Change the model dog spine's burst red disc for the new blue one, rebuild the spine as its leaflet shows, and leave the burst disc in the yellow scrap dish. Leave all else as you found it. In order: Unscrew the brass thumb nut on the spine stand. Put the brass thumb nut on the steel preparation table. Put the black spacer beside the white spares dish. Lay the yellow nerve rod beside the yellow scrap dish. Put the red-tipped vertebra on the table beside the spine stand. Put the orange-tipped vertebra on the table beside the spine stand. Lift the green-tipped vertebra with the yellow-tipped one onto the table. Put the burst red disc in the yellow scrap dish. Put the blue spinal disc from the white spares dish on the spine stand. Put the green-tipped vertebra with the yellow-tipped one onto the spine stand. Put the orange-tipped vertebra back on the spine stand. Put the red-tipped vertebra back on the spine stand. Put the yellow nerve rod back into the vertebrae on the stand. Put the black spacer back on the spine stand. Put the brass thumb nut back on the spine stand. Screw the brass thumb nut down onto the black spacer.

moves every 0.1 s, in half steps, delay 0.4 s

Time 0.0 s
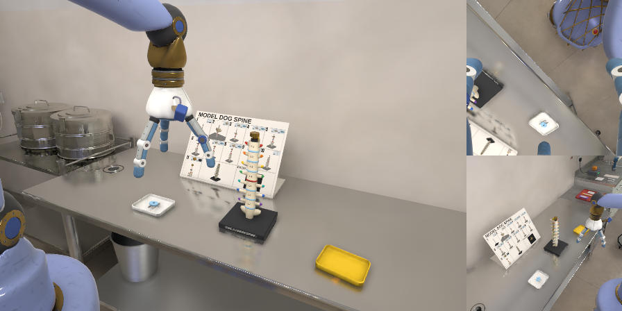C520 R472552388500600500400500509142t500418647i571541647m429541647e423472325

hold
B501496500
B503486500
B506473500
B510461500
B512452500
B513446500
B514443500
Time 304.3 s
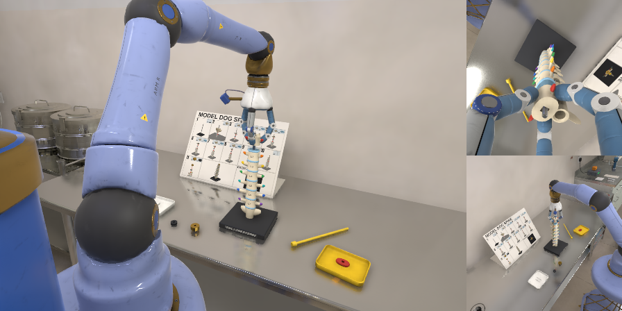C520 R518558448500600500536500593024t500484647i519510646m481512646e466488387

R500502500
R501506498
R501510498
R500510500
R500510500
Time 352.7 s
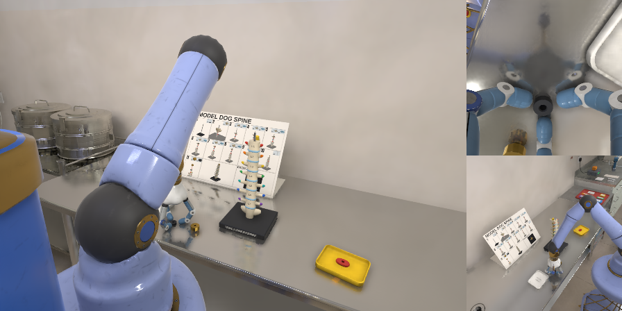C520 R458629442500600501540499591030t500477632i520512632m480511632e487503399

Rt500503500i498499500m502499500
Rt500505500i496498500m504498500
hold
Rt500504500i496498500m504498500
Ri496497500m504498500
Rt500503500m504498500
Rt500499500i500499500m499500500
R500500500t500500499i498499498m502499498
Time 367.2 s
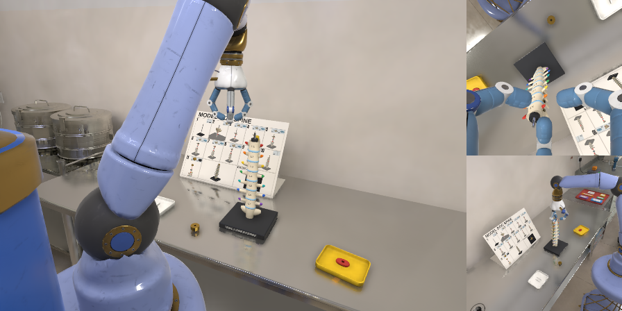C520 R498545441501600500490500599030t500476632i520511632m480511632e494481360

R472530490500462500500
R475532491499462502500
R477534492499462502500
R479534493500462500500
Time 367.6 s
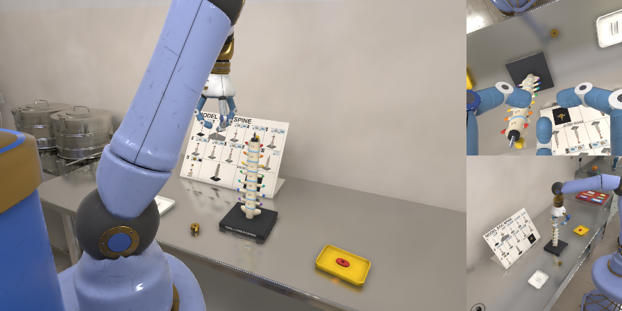C520 R492550439500600500466500594030t500476632i520511632m480511632e494480359

R481536494500462500500e521510502
R481536494500462500500
R483536495502462501500
R483534495500462500500
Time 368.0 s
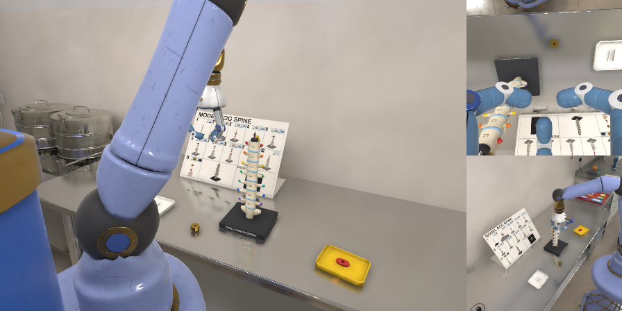C520 R487557437500600500442500581030t500476632i520511632m480511632e495480358

R485536494499462502500
R489540495499462502500
R490540498500462500500
R490542498500462500500
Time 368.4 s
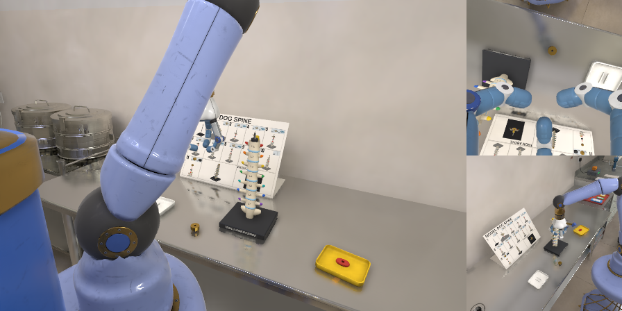C520 R483565436500600500421500562030t500476632i520511632m480511632e498482359

R488542497502462501500
R489542495502462501500e527522514
R492544494500460500500
R494546498500460500500
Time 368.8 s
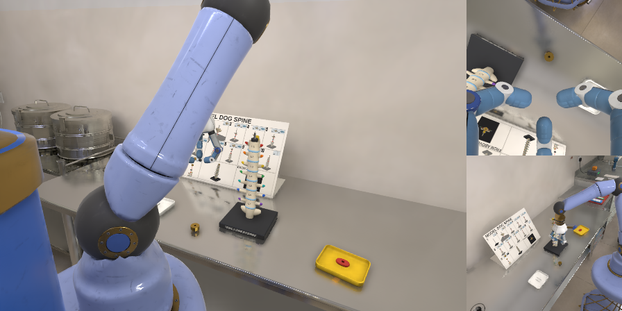C520 R480573435500600500407500538030t500476632i520511632m480511632e503485362

R494548498500462500500
R496548498500464500500
R498550499500464500500
R500550500503466499500
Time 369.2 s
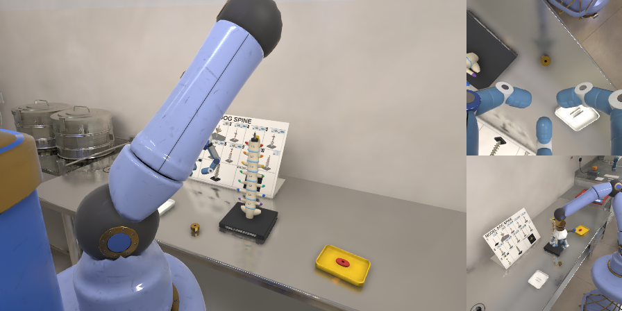C520 R478582435499600500401499510030t500476632i520511632m480511632e508490365

R500544500503472499500
R501540498500476500500
R500534500500480500500
R498530499500482500500e514522513
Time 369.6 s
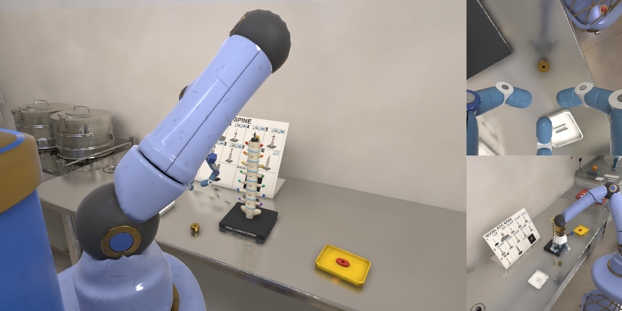C520 R477593435499600499401499483030t500476632i520511632m480511632e513496370

R498524499500486500500
R500520500500490500500
R500516500
R501512498
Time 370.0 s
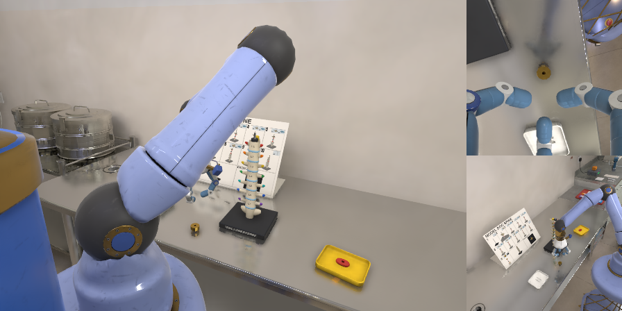C520 R477601435500600499406499465031t500476632i520511632m480511632e515500374

hold
hold
hold
Rt500498502i502501502m497502502
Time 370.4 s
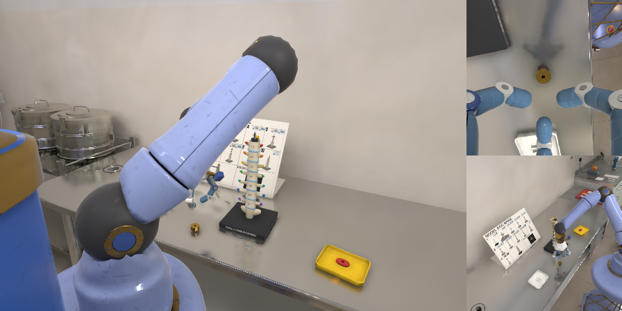C520 R477606435500600499409499458030t500476632i520511632m480511632e517503376

Rt500486511i513508511m487508511
Rt500470515i531518516m469518516
Rt500456512i543525511m457525511
Rt500458504i537521503m463521503
Rt500472499
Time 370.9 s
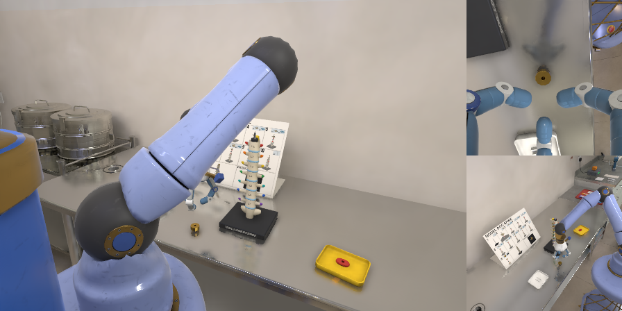C520 R477607435500600499409499458031t500476633i521512633m480512633e517504376

hold
hold
Rt500499499i501501499
R499502502500498500500t500506499i496498499m504498499
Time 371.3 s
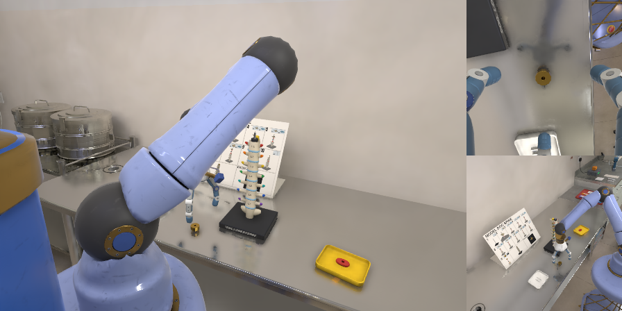C520 R477607435500600499409499458126t500431649i563536649m438536649e517504376

R499506502500496500500t500512499i491495499m509495499
R499508502500494500500t500512500i490494500m509495500
R500510500500492500500t500509500i490494500m509495500
R500512500500488500500t500506500i490494500m510494500
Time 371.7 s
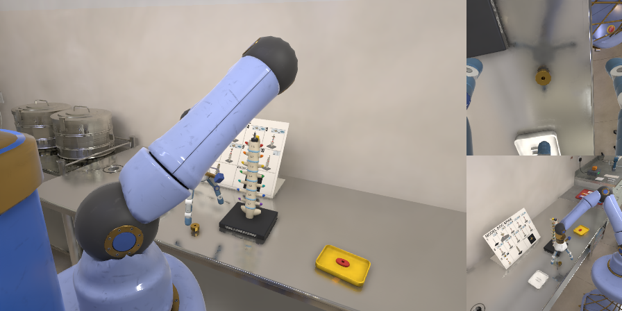C520 R477607435500600499409499458142t500419647i571541647m430540647e517504376

R500514500500486500500t500505500i490494500m509495500
R500516500500484500500t500505500i490494500m509495500
R500516500502480501500t500506500i490494500m510494500
R499518502502478501500t500507500i490494500m510494500
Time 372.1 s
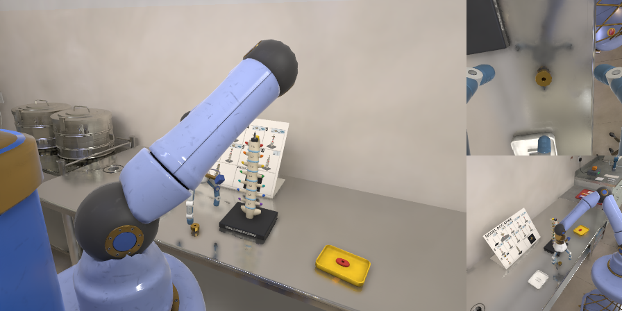C520 R477608435500600499412499453118t500433647i558533647m442534647e517505377

R500518500500476500500t500508500i490494500m510494500
R500520500501474498500t500509500i490494500m510494500
R500520500501474498500t500509500i489494500m510494500
R502520501500476500500t500508500i489494500m511494500e512522507
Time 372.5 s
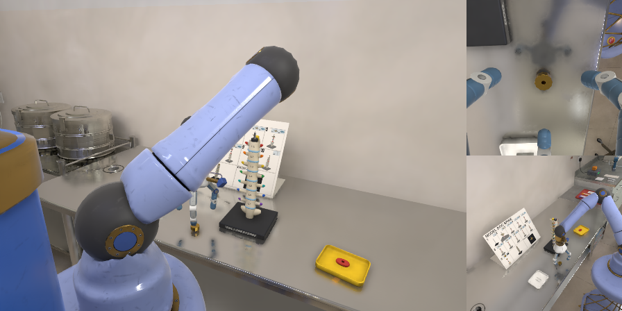C520 R477612435499600500419499442095t500440647i545526647m454527647e519507378

R502520501500478500500t500510500i490495500m511494500
R500518500500480500500t500512500i495497500m505497500
R498516499500484500500t500512500i497498500m504497500
R498514499500488500500t500509500m501499500
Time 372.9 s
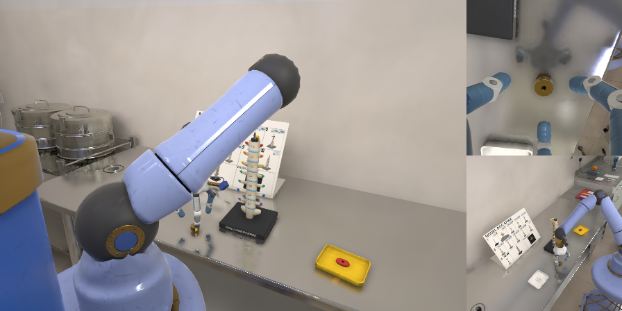C520 R477616435500600499430500428069t500451647i533519647m465520647e520510380

R500514500t500503499i494496498m507496498
R500512500502496501500t500502500i499500500m501500500
R500512500t500502499i498499499m503499499
R501510498500500500500t500508498i493496497m507496497
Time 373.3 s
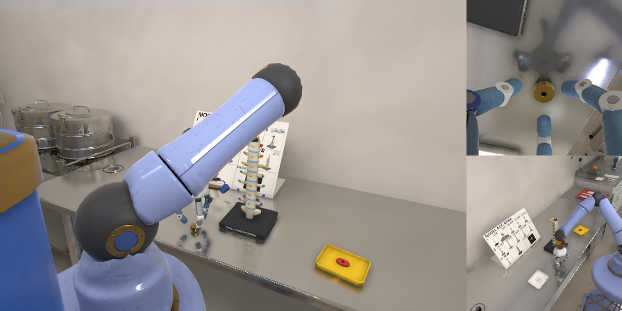C520 R477620435500600499441499419047t500466647i526515647m474515647e522515382

R500508500t500503500i502501500m499501500
R502506501t500503499i497499499m503498499
R502506501t500498501i505503502m495503502
Rt500499501
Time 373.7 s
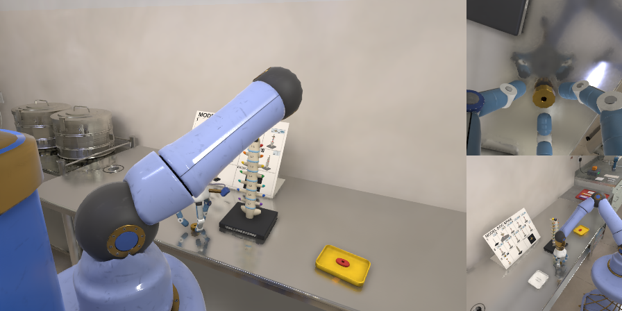C520 R477623435500600500443499418037t500470646i522512645m478513645e522516383

hold
hold
Rt500505500i496498500m504497500
Rm504497500
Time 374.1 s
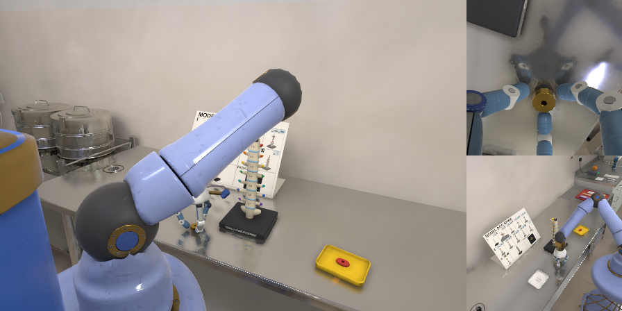C520 R477624435500600500443499418038t500472646i522513646m478513646e522517384

Rt500505500m505497500
Rt500505500i496497500m505498500
Rt500505500i496498500m505498500
Rt500505500i496498500m505497500
Rt500500501i496498500m500499500
